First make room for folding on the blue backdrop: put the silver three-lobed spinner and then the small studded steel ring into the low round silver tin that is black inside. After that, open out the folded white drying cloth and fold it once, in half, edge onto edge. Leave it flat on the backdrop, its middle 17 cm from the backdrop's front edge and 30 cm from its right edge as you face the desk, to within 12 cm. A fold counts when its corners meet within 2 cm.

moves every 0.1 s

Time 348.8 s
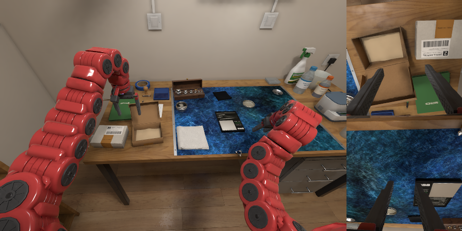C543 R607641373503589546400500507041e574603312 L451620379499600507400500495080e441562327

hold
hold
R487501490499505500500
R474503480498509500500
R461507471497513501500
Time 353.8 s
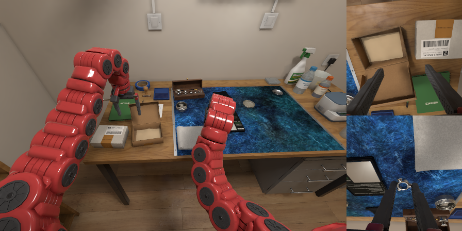C543 R548642393506586550401500512028e530606317 L451620379499600507400500495080e441562327

R455494553508489500500
R455495552507489501500
R455494553507489501500
R456496551507489502500
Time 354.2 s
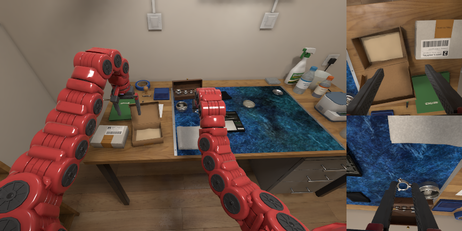C543 R535641408501584555400501501028e536602324 L451620379499600507400500495080e441562327

R455496551507489502500
R457497550507490502500e505467534
R458496549506491501500e491463536
R465500541506493501500e482464531
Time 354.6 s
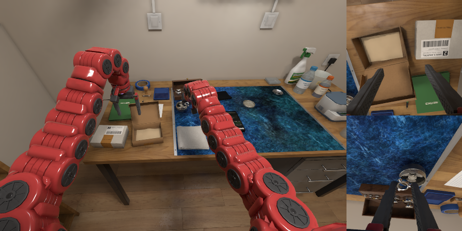C543 R521640425495580559401501490028e538591336 L451620379499600507400500495080e441562327

R473505530505494501500e477470524
R484504517e482480512
R492503507
R497502501501500501500
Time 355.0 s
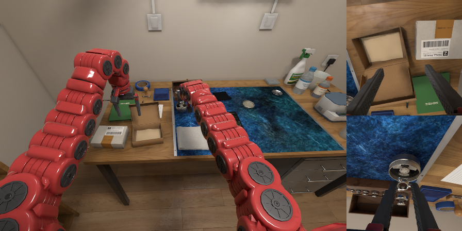C543 R514643433491578562401501485028e533584342 L451621379499600507400500495080e441562327

hold
R500498498 L501498499
hold
R501502496 L501499499
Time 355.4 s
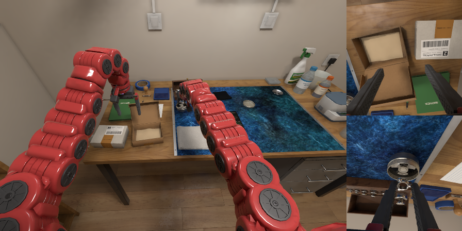C543 R514643433490578562401500485028e532583342 L451620379499600507400500495080e441562327

R502508495
R503514495 L500499499
R503517496
R501516497500500500510
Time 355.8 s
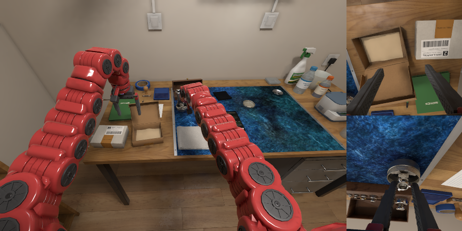C543 R514646433490578562401500485028e533586342 L451620379499600507400500495080e441562327

R500510497500500500506
hold
hold
hold
hold
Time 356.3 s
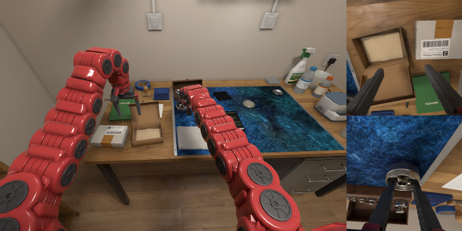C543 R514648433490578562401499485034e533588342 L451620379499600507400500495080e441562327

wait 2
R501500497 L500498499
R501495497e498494501 L500493499e501493502
R501487497e498486501 L500485499e501486502
R501477498e498477501 L501476499e501476502
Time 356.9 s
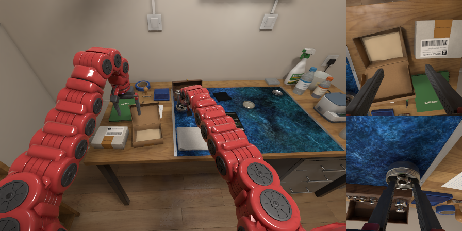C543 R514649432490578562401500485034e533589341 L451620379499600507400500495080e441563327

R501468497e499471501 L501468498e501470502
R501464497e499469501 L500465498e501467502
R501465497e499469501 L500465499e501466502
R501466498e498470501 L500467499e501467502
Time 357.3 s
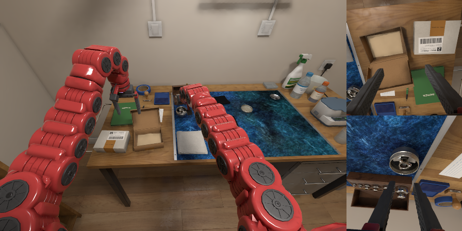C543 R514647433490578562401500485034e533588342 L451618379500600507400500495080e441562327

R501470498e498471501 L500470499e501469502
R500472498e498474501 L500472499e501473502
R500477497e498478501 L500477499e501476502
R500474497e499478500 L501475499e501475502
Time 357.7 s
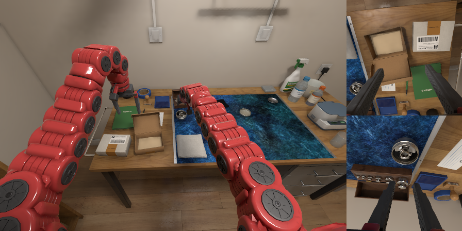C543 R514647433490578562401500485034e533586342 L451618379500600507400500495080e441561327

R501471498e499475500 L501472499e501472502
R501469497e499473500 L500470498e501470502
R501473497e498475501 L500473498e500472501
R500480497e497481501 L500481498e500478501
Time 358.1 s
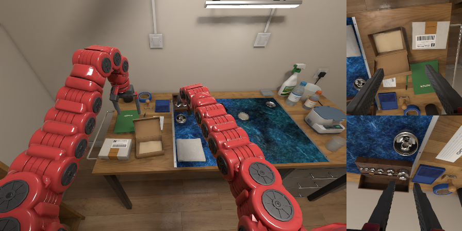C543 R514648433490578562401500485034e533588341 L451619379499600507400500495080e441562327

Le501488502
hold
hold
hold
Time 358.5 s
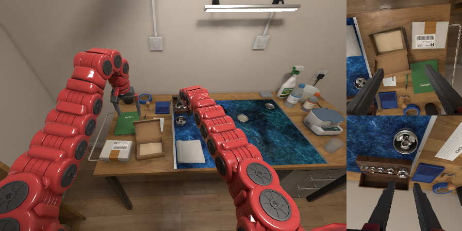C543 R514650432490578562401500485034e533588341 L451621379499600507400500495080e441562327

hold
hold
R506500484496500499516e509495498 L500498499
R511503469492501499500e517487492
R518505455488502498500e524485487 Le501499502
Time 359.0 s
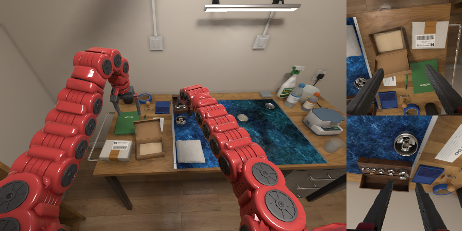C543 R515649429491580560401500485050e535586340 L451620379500600507400500495080e441562327

R522506445485502499500e526490483
R524506439482502498500 L500499498
R524507434480502499500e526508480 Le501499503
R524507432479502499500
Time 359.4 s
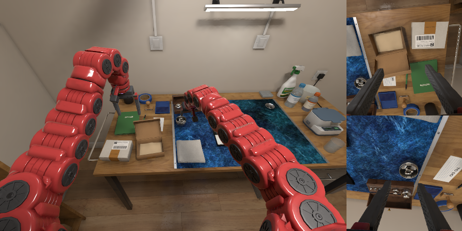C543 R522652412495589546401501488050e543582334 L451620379499600507400500495080e441562327

R525508432479503499500
R525509436480503499500 L500499498
R520509448483502498500
R514508463487501499500
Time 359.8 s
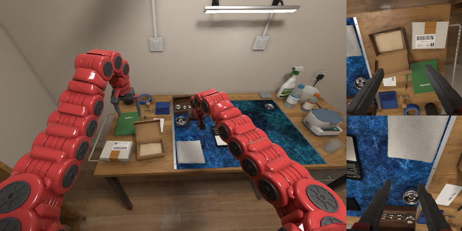C543 R530657392497596527400500491050e550587327 L451622379499600507400500495080e441564327

R509507475491500499500e504510499
R507508480493500499500e496525498
R508508481494501499500e491532495
R510513478492502499500e487534495
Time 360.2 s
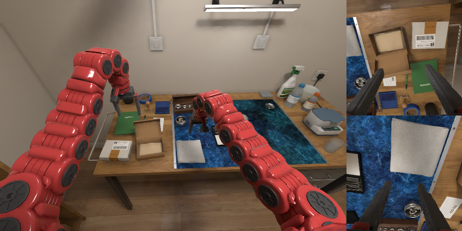C543 R532658385498598519400500491050e550590324 L451620379499600507400500495080e441562327

R514524473490503499500e492531496
R515536469488503499500e498528498
R518546468487503499500e504528499
R516545472488502499500
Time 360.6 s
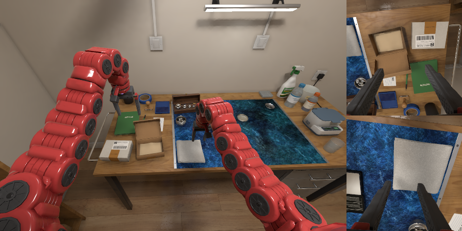C543 R537668376500600507400500494050e549600323 L451620379499600507400500495080e441562327

R511531481
L500499499
hold
hold
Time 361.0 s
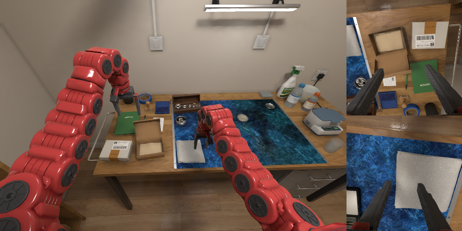C543 R540676371500600500400500495050e550604323 L451620379499600507400500495080e441562327

hold
R498510500
R496520502
R495526503
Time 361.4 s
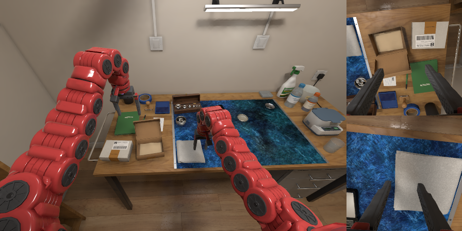C543 R539680372500600500400500495050e550605323 L451620379499600507400500495080e441562327

R495525502
R497521501
R498518499
R500511499
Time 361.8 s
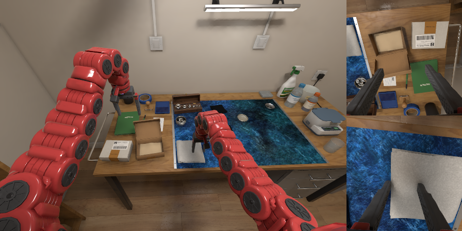C543 R538687373500600500400500495050e549609325 L451620379499600507400500495080e441562327

R502506498
R511501496
R521501493500501500497
R531501490500501500509
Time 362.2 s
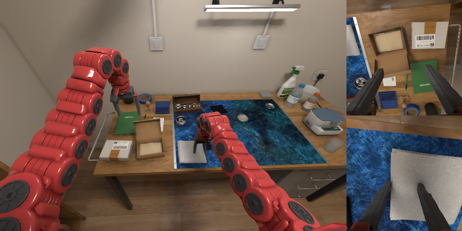C543 R541688372500600501400500495048e551610324 L451620379500600507400500495080e441562327

R534501489
R535501489
R536500489
R536500490e520503492
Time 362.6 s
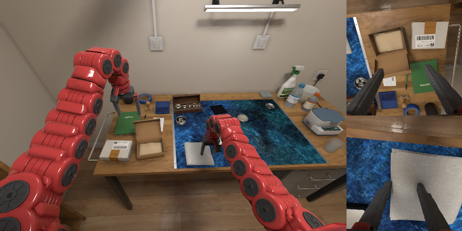C543 R551688369499600501400499496050e559610321 L451620379499600507400500495080e441562327

R535500491e508513491
R525501493e500515493
R514501494e496512497
hold
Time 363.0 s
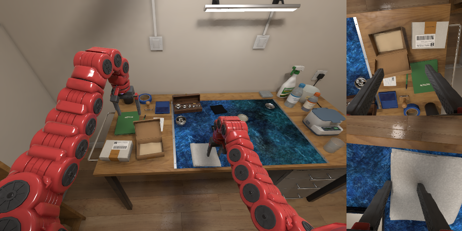C543 R559688367499600501400499496050e561613318 L451620379499600507400500495080e441562327

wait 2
R502500499
R502499499500500499490
R500499499500500499490
R498499498500500499490
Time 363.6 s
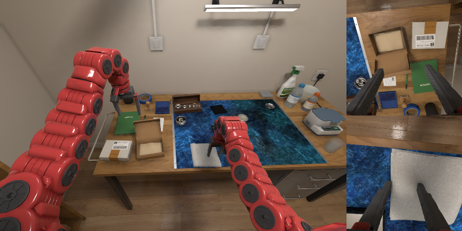C543 R559688367499600500400499496048e561613317 L451620379499600507400500495080e441562327

R496499498500500499490e492503501
R496499498500500499490e491504501
R495499499e490505502
R496499499500500500490e494504503
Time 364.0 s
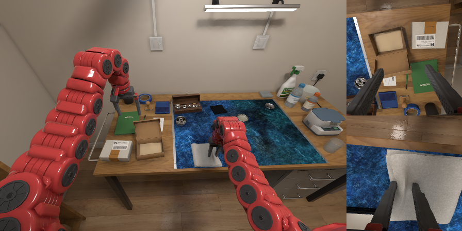C543 R558688367500600500400500496030e558614317 L451620379499600507400500495080e441562327

R494499499500499500490e492504502
R495500498e491505501
hold
hold
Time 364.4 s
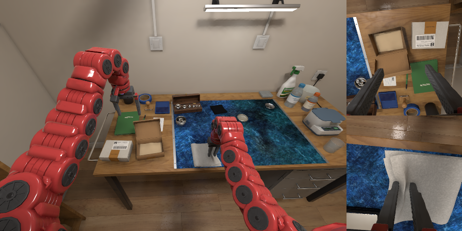C543 R556688367500600500400500495020e556615317 L451620379499600507400500495080e441562327

hold
R499499499
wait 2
R500498499
R500497499e495504502
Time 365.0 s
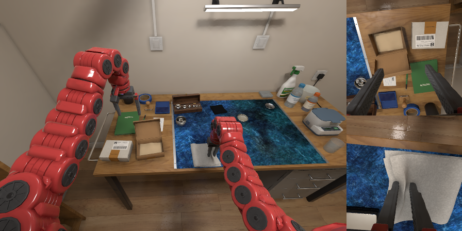C543 R556688367500600500400500495020e555615317 L451620379499600507400500495080e441562327

R500496499e492505502
R500496499500500500503e491505502
R499497498
hold
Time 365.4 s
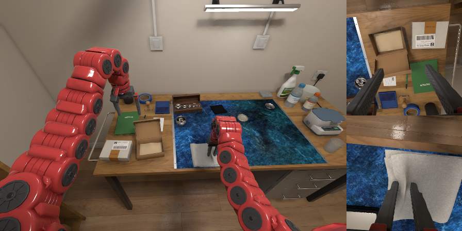C543 R556687367500600500400500495023e553616317 L451620379499600507400500495080e441562327

R501498498500501499497
hold
R500499499500500500500
hold
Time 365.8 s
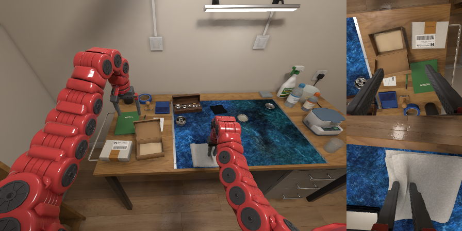C543 R556687367500600500400500496020e552616317 L451620379499600507400500495080e441562327

hold
hold
R500497499
R500495498500500500490e496502502
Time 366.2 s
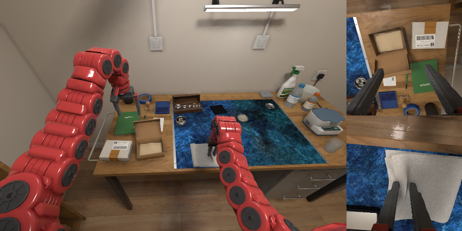C543 R556687367500600500400500495020e552616317 L451620379499600507400500495080e441562327

R500495499500500500490e493504502
R499496498e491505501
R498497498e493504502
R498497499500500499496e493503502
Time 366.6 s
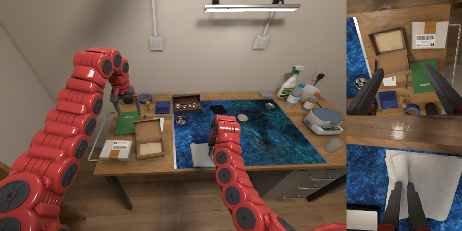C543 R555685367500600500400500495009e550617317 L451620379499600507400500495080e441562327

hold
hold
R500500499500500500500
hold
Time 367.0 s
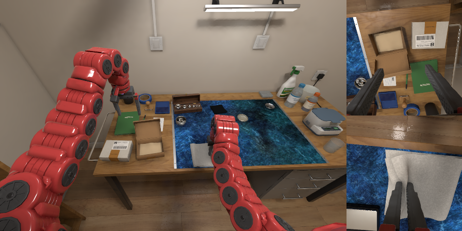C543 R555685367500600500400500495009e548617318 L451620379499600507400500495080e441562327

hold
Re498504501
R499499499
hold
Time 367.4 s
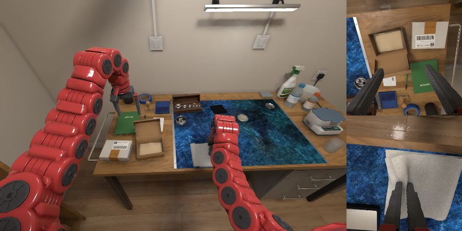C543 R555685367500600500400500495009e548618318 L451620379499600507400500495080e441562327

hold
R500500498
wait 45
R499498499
R497492499
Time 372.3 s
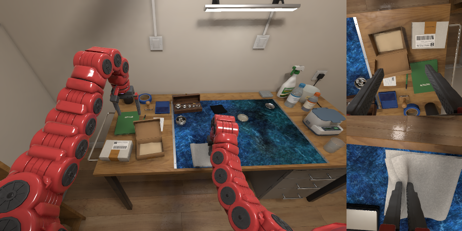C543 R555685367500600500400500495009e547618318 L451620379499600507400500495080e441562327

R494485499
R492480498
R492478498
R493483499
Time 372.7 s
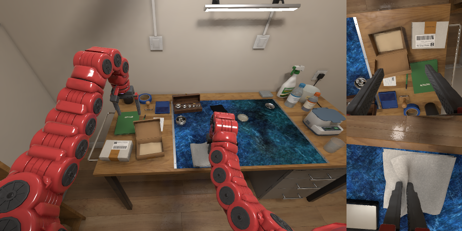C543 R553680367500600500400500495008e545615318 L451620379499600507400500495080e441562327

R497490499
hold
hold
hold
hold
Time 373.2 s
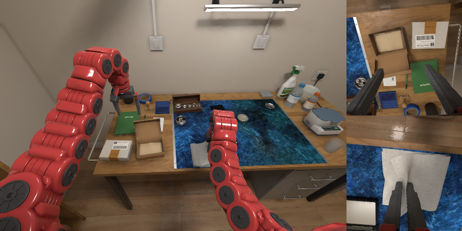C543 R552678367500600500400500495008e545614318 L451620379499600507400500495080e441562327

R485487499504500500500e477501496
R469477498508500500500e456497487
R453469497511500501500e442493483
R447470495510500500500e441492480
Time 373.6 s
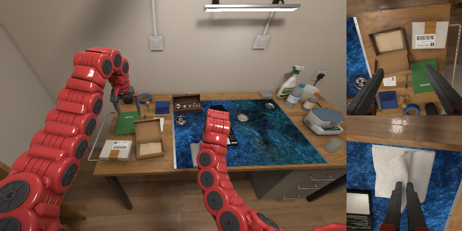C543 R543671366499600508400500495008e534613315 L451620379499600507400500495080e441562327

R444476495508500500500e447493482
R442484496e455496487
R441495496e464500492
R442503496499500499500e471505498
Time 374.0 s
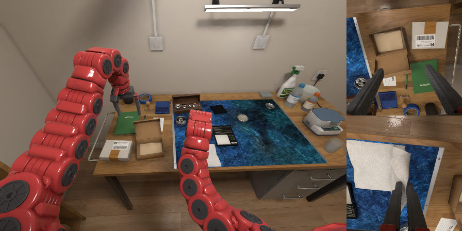C543 R525667366500599514400500496008e518611310 L451620379499600507400500495080e441562327

R446514496497500500500e481510503
R451522497495500500500e491511508
R460528498494500500500e499513512
R466531498493500500500e507509516
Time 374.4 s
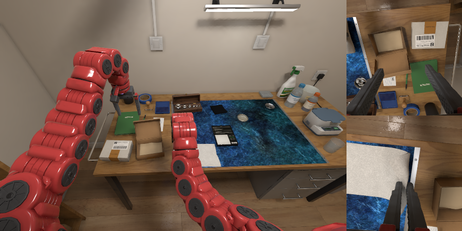C543 R510673365501600509400501495008e513614311 L451620379499600507400500495080e441562327

R474532498493500501500e514507519
R479530497493500501531e516503521
R487519497
R492507497
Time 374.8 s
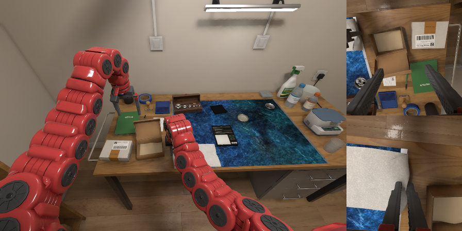C543 R502683364501600501400501495018e516616316 L451620379499600507400500495080e441562327

R495496498501500502500
R497490498502500501500
R503482499505501501500
R512475498507503501500
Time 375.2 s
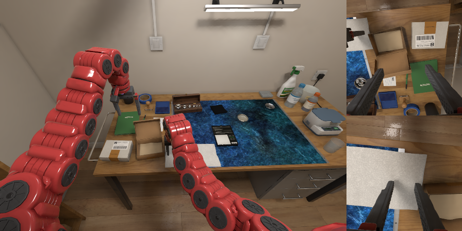C543 R502680364500600504400500496039e515615315 L451620379499600507400500495080e441562327

R530477495507510501500e489502479
R547484491505516501500e495506480
R561491489503522501500
R566495489502524501500
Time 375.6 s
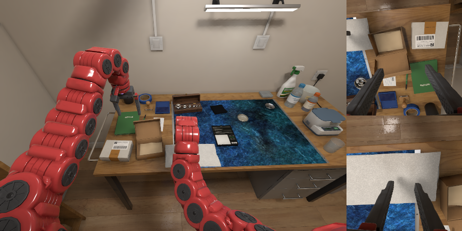C543 R513674363499599510401498510039e513616308 L451620379500600507400500495080e441562327

R567498489501524501500
R566501489500524500500
R565504490500524499500
R563507491498525499500
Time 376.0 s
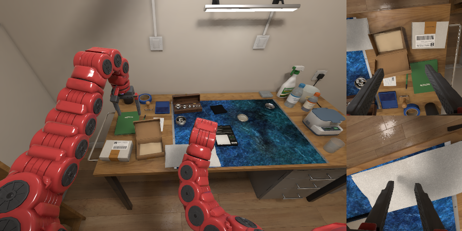C543 R536675359500599511408496539039e519618307 L451620379499600507400500495080e441562327

R561510491498525499500
R560511491497525499500
R560512490497524499500 L501499499
R557511490497523499500
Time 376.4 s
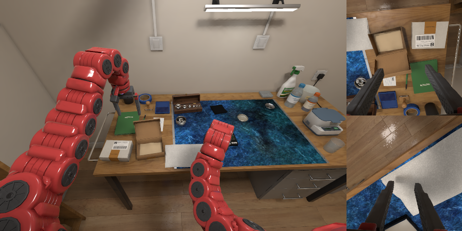C543 R556679357504600507422498563039e529621309 L451620379499600507400500495080e441562327

R541508492498516499500
R522504495499509499500
hold
hold
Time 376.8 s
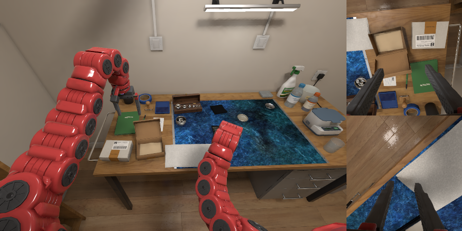C543 R564681355505600505430500571039e536623311 L451620379499600507400500495080e441562327

hold
hold
L515515498501497499460e505505497
L529531496502494499500
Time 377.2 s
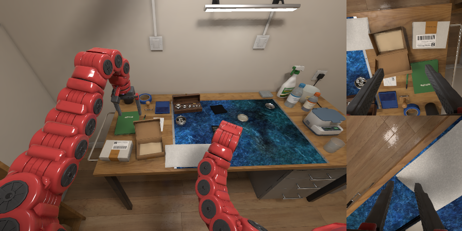C543 R564680356505600505430500571039e536622311 L453621379500600507400500494080e441561327

L541546495503492498500
L545548494504491498500
L546550493504490497500
L544548491504490498500
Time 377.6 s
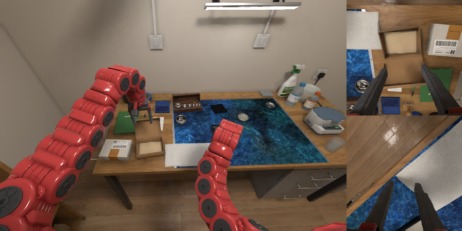C543 R564679355505600505430500571039e535621311 L466636378501599510401502484058e448569324

L536537492503492498500
L524525493502493499500
L514516493501494499500
L509513492500495499500e530553492
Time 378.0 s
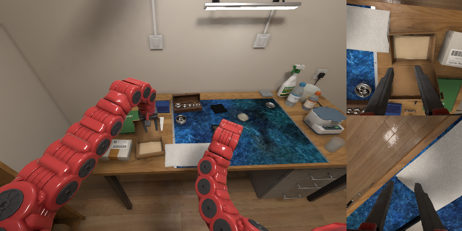C543 R564679356505600505430500571039e535621311 L474645376501599512403503476040e453575322

Re503497500 L508512493500495499500e535557492
L508514491500494499500e538556491
R501497500 L504522488498491499500e536550491
L506525485497490499500e533539490
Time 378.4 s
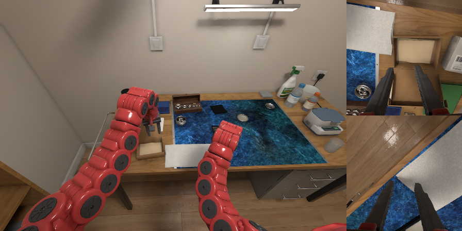C543 R564681356505600505430500571039e536622311 L478651374502599512404505471040e462592319

R500499499 L514528482497488500500e539534488
L521535475496483500500e545536483
L525542469495479500500e548538478
L525543465495477500500e545535476
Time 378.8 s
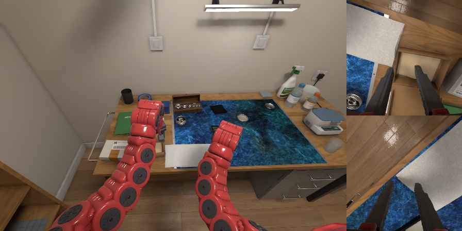C543 R564681356505600505430500571039e536622311 L484662367501600508411504454040e476603315

L524541464495477500500e542533476
L524541464495477500500e538532477
L524541464495477500500e534532478
L522539467495479500500e527531482
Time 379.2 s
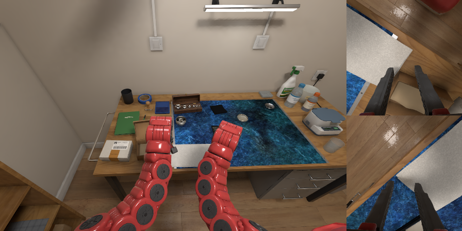C543 R564681356505600505430500571039e535622311 L492676356500600503426502433040e489614306

L514526478e516521489
L508513487498493500500e507511496
Le501503501
L500499498
